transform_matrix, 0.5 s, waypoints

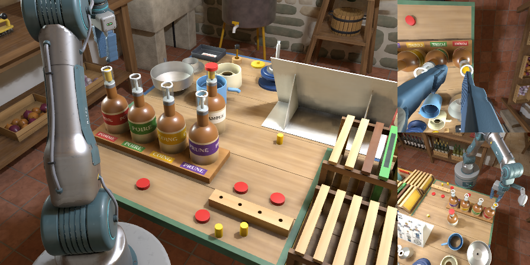R 641 113 328, 9 8 -99, 68 72 12, 34. Base. Camera -410 -293 829, 79 9 -61, 8 -100 -4
matrix: -0.724 0.685 0.085 0.641 0.690 0.719 0.080 0.113 -0.007 0.117 -0.993 0.328; gripper: 0.034
base: 0.000 0.000 0.000

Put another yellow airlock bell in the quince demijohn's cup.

matrix: -0.724 0.682 0.102 0.499 0.689 0.717 0.103 -0.009 -0.003 0.145 -0.989 0.272
